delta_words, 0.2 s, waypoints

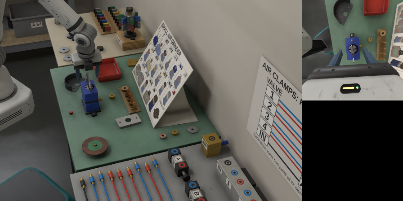R -253 964 1394, -8 97 24, 95 -1 32, 66. Base. Camera 1128, 0 62 79, 100 -1 0

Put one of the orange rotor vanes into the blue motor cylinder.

R right 10 up 44 away 4 tipnear 1 ccw 6 close 40 B500500500
